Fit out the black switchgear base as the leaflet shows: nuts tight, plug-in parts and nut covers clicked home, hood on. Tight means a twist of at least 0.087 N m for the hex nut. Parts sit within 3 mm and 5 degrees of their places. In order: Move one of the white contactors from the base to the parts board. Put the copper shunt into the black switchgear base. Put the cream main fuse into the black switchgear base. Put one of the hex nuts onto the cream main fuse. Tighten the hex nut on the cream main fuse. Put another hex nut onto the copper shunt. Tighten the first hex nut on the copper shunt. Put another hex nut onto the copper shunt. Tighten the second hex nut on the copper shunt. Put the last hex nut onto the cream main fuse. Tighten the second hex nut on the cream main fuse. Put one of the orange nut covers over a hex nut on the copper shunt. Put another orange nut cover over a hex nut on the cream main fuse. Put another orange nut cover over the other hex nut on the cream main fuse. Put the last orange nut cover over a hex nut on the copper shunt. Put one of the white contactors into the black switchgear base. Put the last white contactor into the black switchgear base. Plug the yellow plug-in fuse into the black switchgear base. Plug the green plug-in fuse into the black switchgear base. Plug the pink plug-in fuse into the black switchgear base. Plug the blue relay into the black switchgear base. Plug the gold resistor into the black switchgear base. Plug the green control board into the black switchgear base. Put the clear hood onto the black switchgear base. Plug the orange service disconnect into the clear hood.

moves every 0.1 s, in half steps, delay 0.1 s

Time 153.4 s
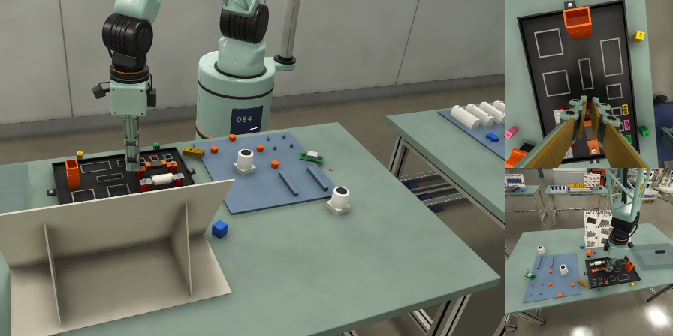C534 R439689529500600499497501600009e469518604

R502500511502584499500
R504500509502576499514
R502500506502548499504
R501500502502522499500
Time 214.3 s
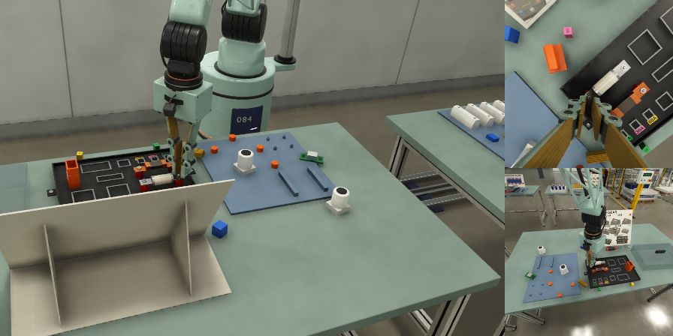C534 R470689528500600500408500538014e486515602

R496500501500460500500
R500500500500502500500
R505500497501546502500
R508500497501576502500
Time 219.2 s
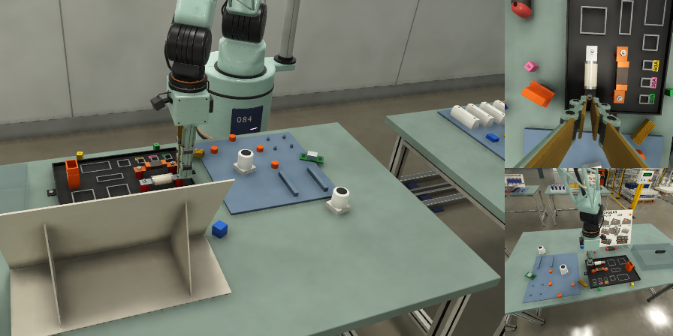C534 R473689525499600501477499597009e488516601

R496500491498588501500
R494500492498586504500
R493500493497580502514
R495500496499556498504
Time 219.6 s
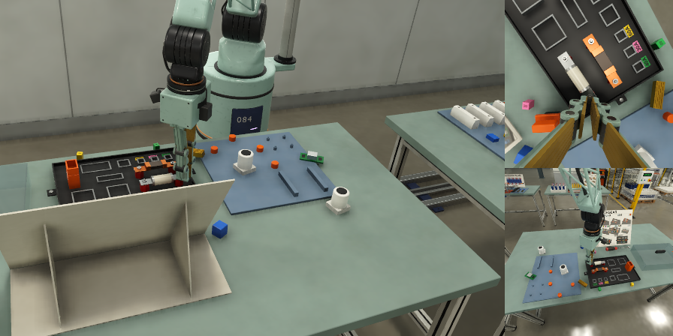C534 R473689523500600501538499593009e488517599

hold
R499500503498476501500
R502500506498438501500
R504500509500418500500
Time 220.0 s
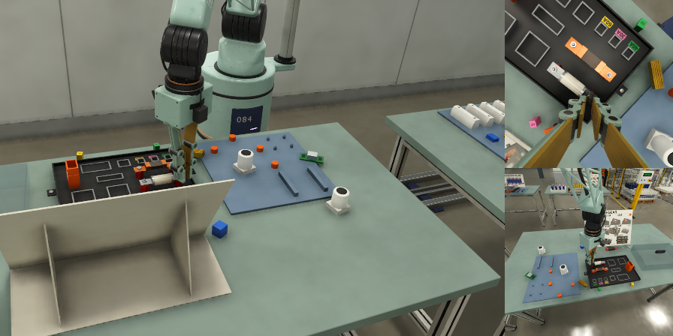C534 R472689522500600500554500584013e487517600

R502500511500414500500
R502500511500414500500
R500500510500416500500
R497500509500416500500
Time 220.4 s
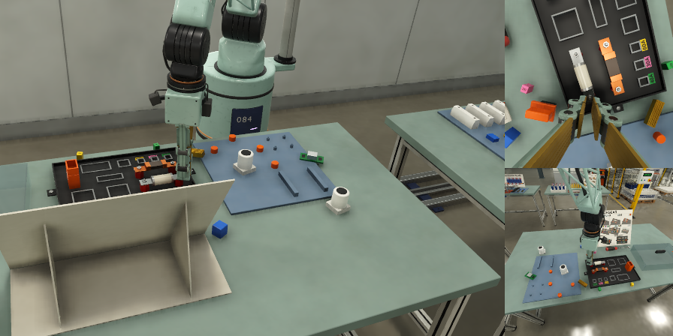C534 R473689524500600500497500600013e488516601

R495500511500416500500
R495500511500414500500
R494502509500414500500
R493500507500416500500
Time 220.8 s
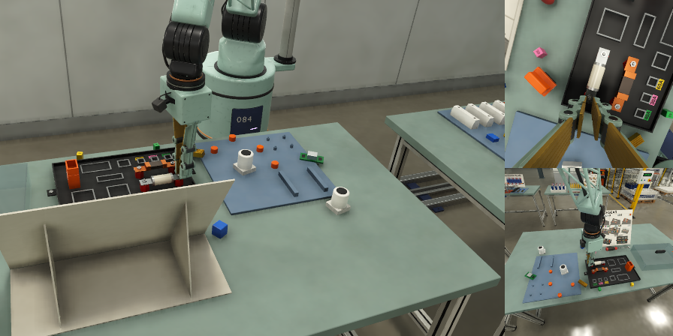C534 R472689526500600499440501580013e487515602

R492500506501416502500
R491500504501416502500
R492500503500432500487
R494500502500460500500
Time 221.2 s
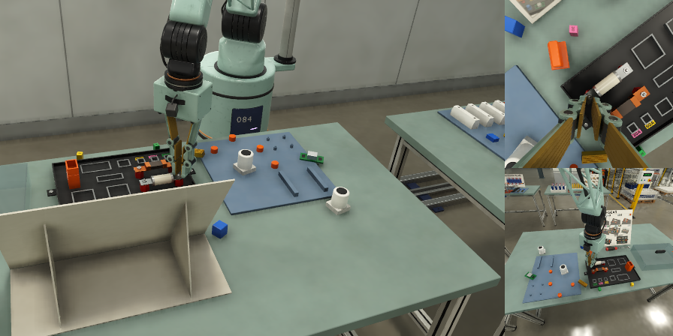C534 R470689528500600500405500531013e486515603

R500500500500502500500
R505500497501548502500
R508500494500576500500
R508500494499586498500
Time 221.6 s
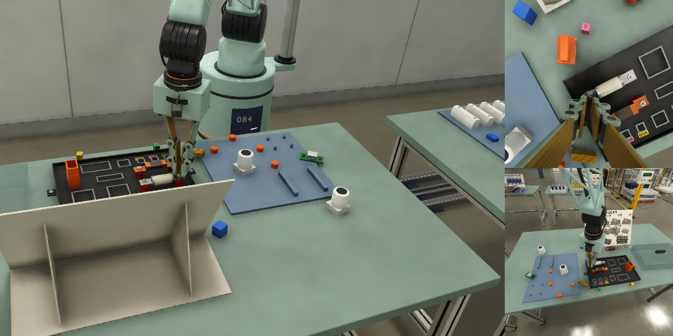C534 R470689528500600500404500528009e486515603

R507500493499586498500
R506500491499586498500
R503500491499586498500
R503500491497586499500
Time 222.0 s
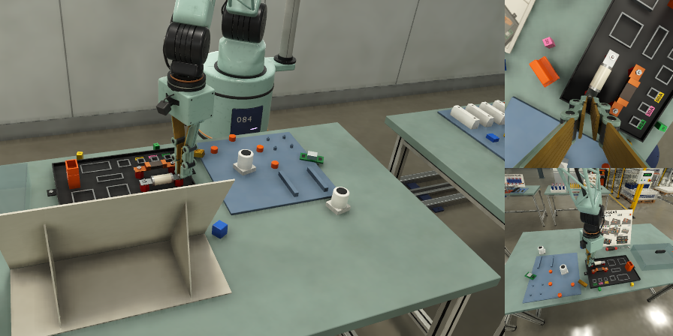C534 R472689527499600501437499577009e488515601

R500500490497586499500
R499500488498588501500
R498500489497588499500
R496500491497586499500
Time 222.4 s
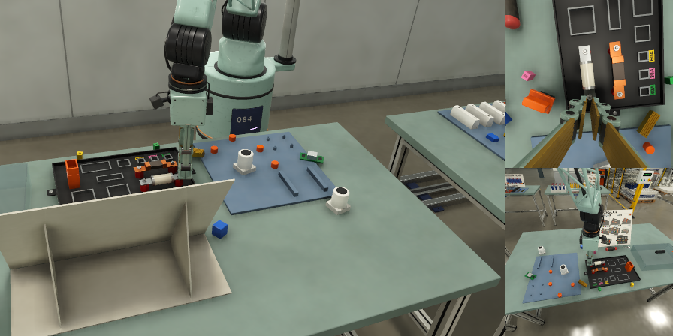C534 R473689524500600501493499600009e488516600

R494500492497586499500
R493500493498582501514
R494500495499556503504
R496500498499528503500
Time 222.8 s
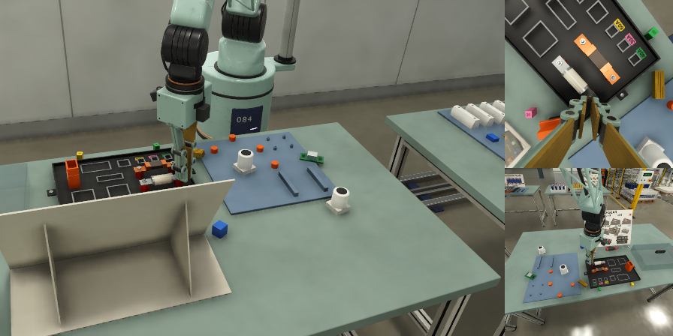C534 R472689522501600500550499586010e487517599

hold
hold
hold
hold
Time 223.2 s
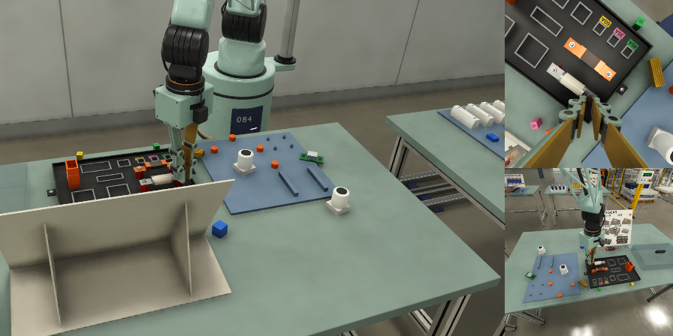C534 R472689522500600500561500580013e487517599

hold
R501500504500468500500
R501500509500434500500
R501500512500416500500
R500500510500414500500
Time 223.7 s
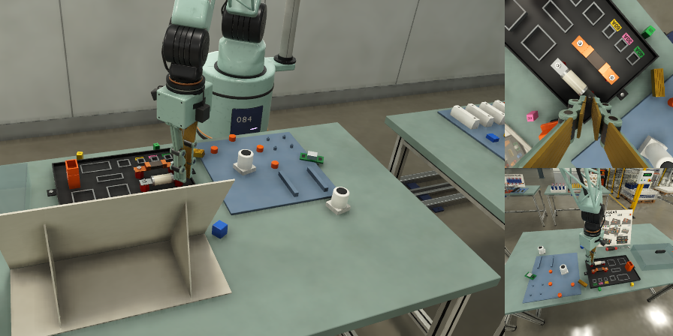C534 R472689523500600500542500591013e487517600

R500500510500416500500
R497500509502416499500
R496500508502424499487
R497500502500452500500
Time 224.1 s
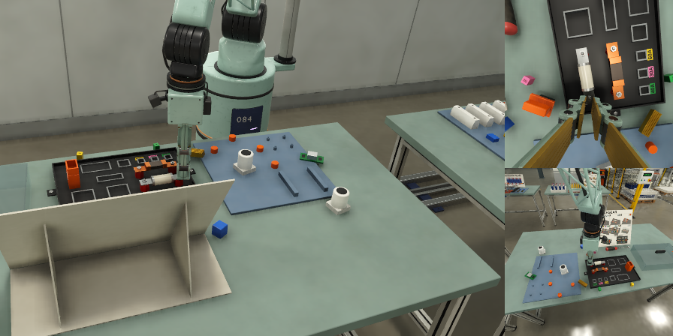C534 R472689525500600500490500599013e487516601

hold
R501500502
R500500500502506499500
R502500499502524499500
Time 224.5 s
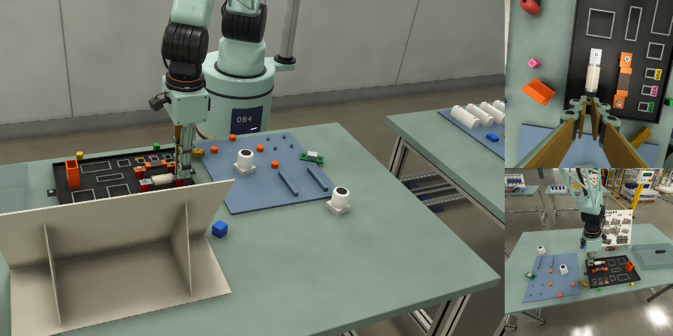C534 R472689525500600500461500592009e487516601

R501500497500542500500
R501500497498552501500
R501500497498554501500
R499500496501554497500
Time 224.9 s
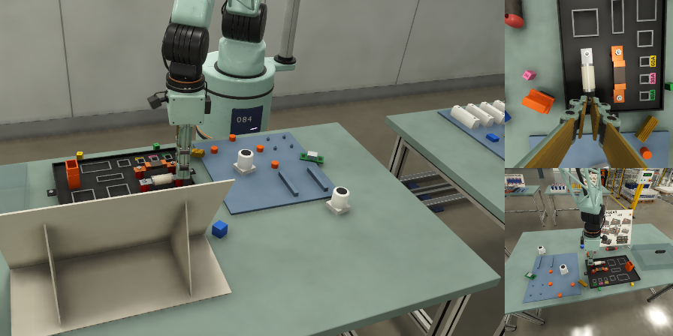C534 R472689525499600500485500599009e487516601

R499500496502548499500
R501500497500530500500
hold
hold
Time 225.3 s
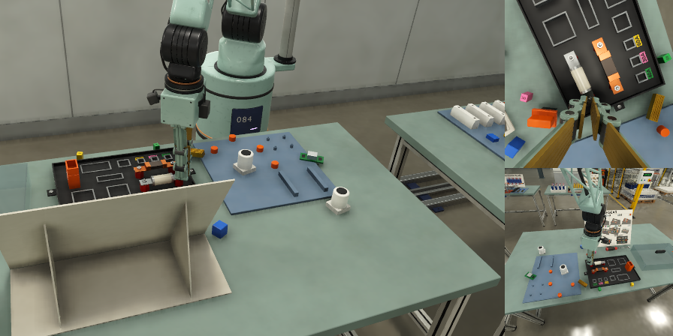C534 R472689524500600501516499599010e487517600

R500500500501500497515
R500500500502502499506
hold
R501502502500500500500
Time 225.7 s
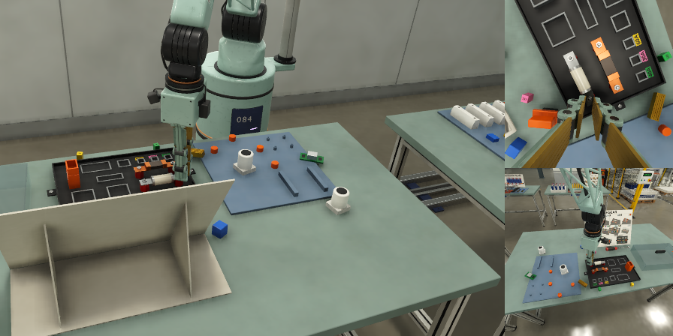C534 R472689524500600500517500599016e487516600

hold
R500500500
hold
hold
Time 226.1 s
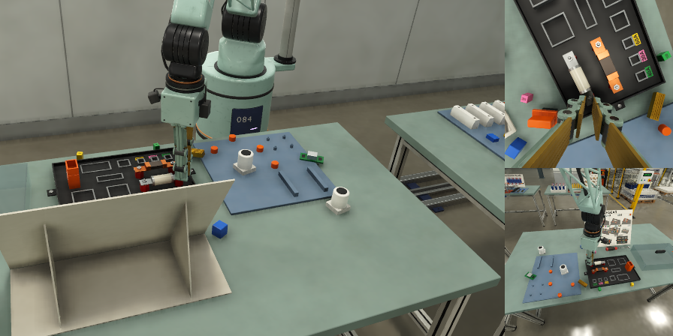C534 R472689524500600500517500598016e487516600

R501496502500500500519
R503474508
R509452520
R521458549500498500500
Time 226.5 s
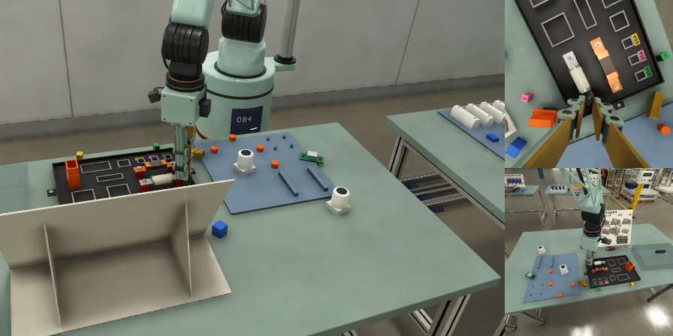C534 R472688524500600500517500598021e487515602

R535484576
R542506593502498499500
R544512596502498499500
R543514594502496499500
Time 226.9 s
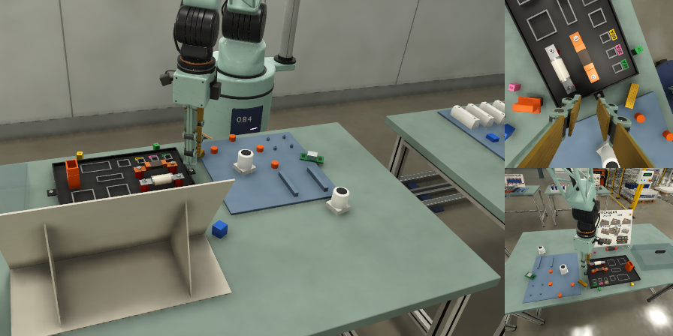C534 R477683535500600499516501599035e491507613

R543516594
R542514593504498499500
R539514585504498499500
R530510565
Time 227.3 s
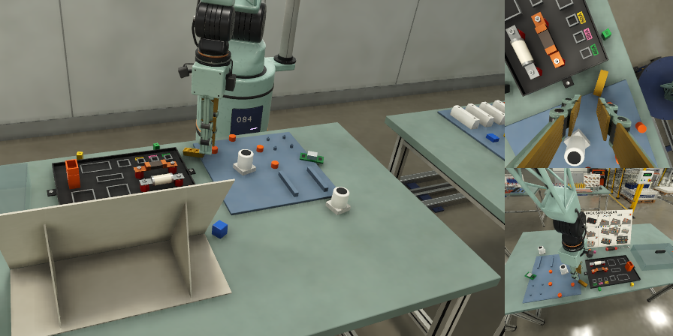C534 R487686557499600498514502599035e496502621

R517508542503498498500
R508504519
hold
hold
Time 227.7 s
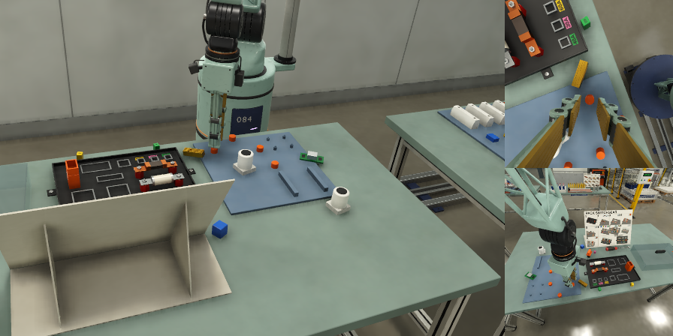C534 R491688567499600499513502599035e498500625

R500500500
R500502500
R500516500
R500532500
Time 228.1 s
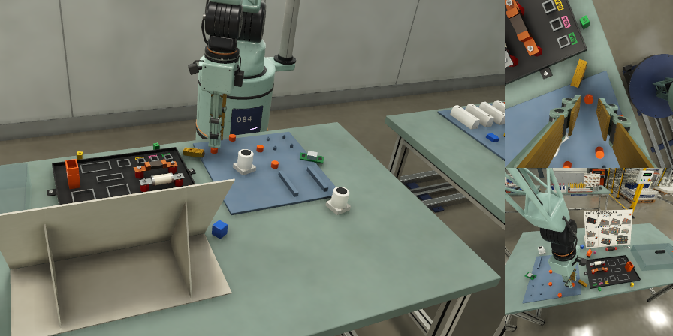C534 R491688567500600500513500599035e498500624

R500536500
R500530500
R500516500500500500500
R500506500
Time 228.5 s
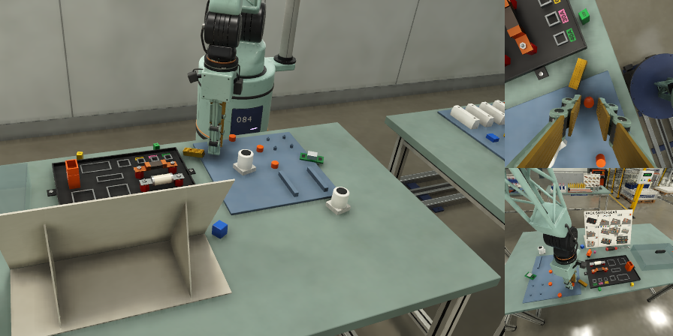C534 R491694567500600500513500599035e497503618

hold
R500500500500500500465
hold
hold
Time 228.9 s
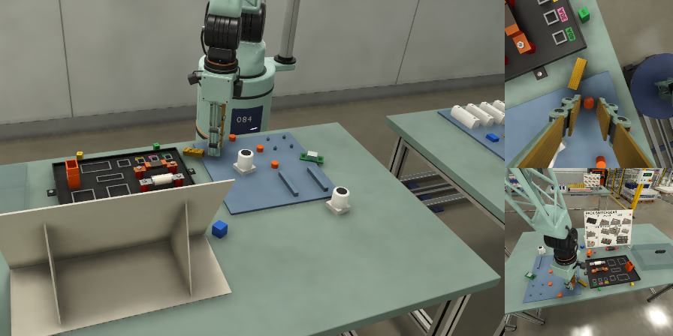C534 R491695567500600500513500599034e497504618

hold
hold
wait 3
R497468495
R488438486500498500500
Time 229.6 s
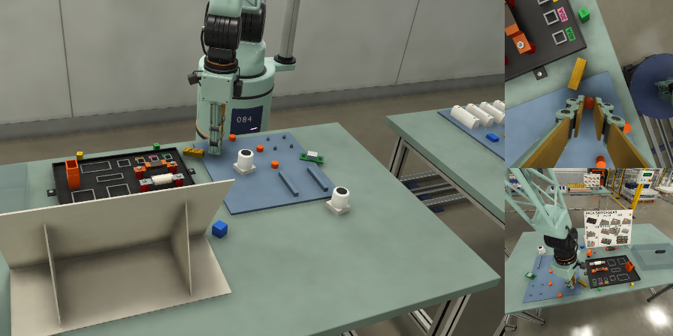C534 R491695567500600500513500599020e497504618

R466430465500482500500
R442454440500466500500
R425478423503456501500
R421490416501456502500
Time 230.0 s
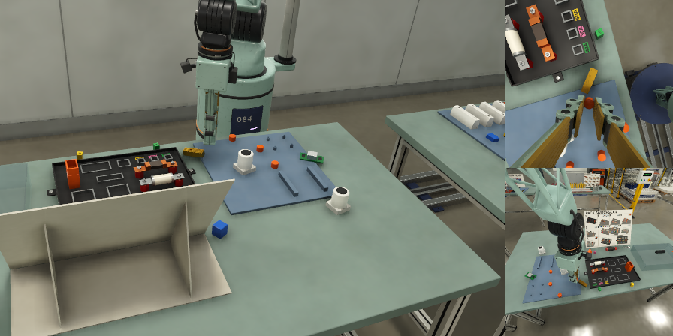C534 R487684562500600499505501600020e495500625

R419498413499456503500
R421500420498458504500
R441512441498468504500
R465522463498480504500
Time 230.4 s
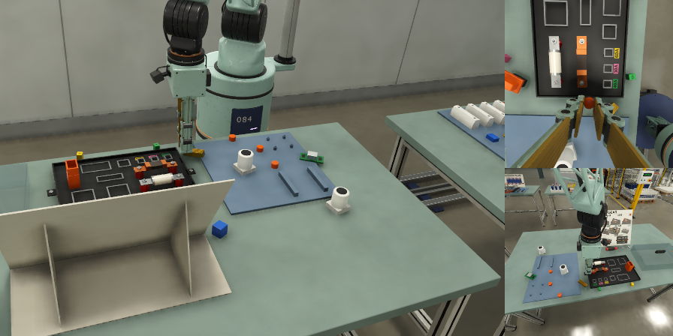C534 R469682543501600502470499595020e486506615

R483518482
hold
hold
R500502500
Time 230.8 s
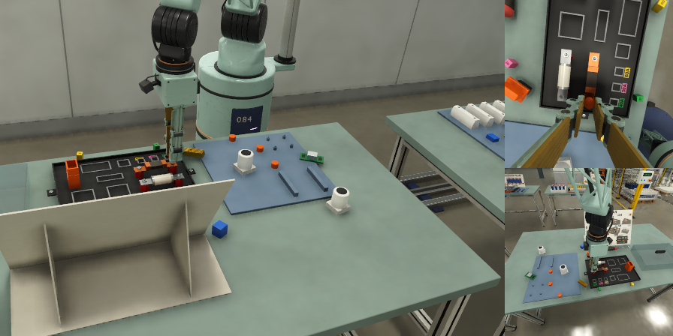C534 R464684539500600501462499592020e484510611

hold
hold
hold
R499500498
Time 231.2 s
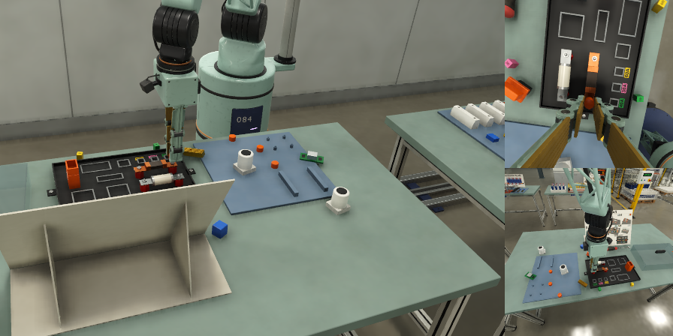C534 R464685538500600501462499593020e484509611

hold
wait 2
R500510500497500499500
R500520500
R500526500
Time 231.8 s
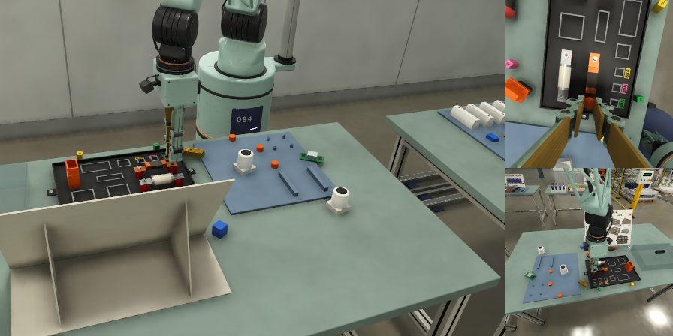C534 R464685538500600501462499593020e484510611

R500522500
R500514500
hold
hold
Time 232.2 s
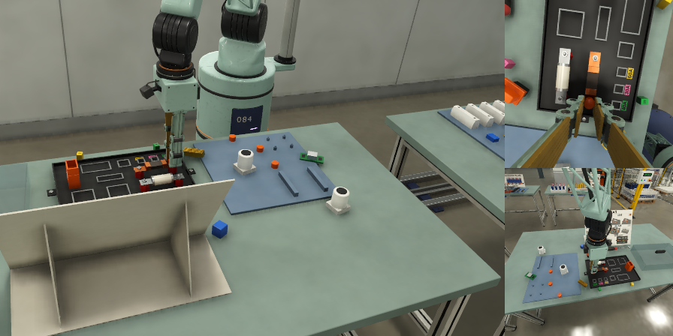C534 R464689538500600500462500593020e483511609

R500504500
R500500500
R500498500
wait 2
R500500500500500500515
R500500500500500500510
R500502500
